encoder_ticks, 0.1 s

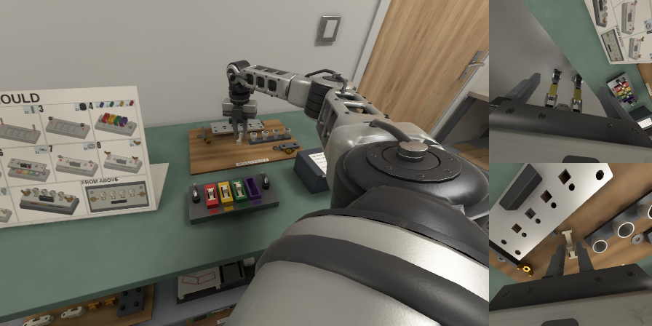R joints 79 67 -77 60 -96 90 58, 465 -547 43, 0 0 -100, -91 -42 0, 23. L joints 129 15 -102 75 -53 99 -120, 434 41 305, 0 0 -100, 0 -100 0, 110. Torso joints 380. Base. Head -53 40. Camera 91 -68 403, 46 -62 -64, -80 -60 0
2942,2812,1178,2734,961,3076,2707,23,3520,2213,893,2906,1445,3174,683,110,380,0,0,2048,1440,2500

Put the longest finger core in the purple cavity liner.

2942,2812,1177,2734,961,3076,2707,0,3520,2213,893,2906,1445,3174,683,110,380,0,0,2048,1441,2500
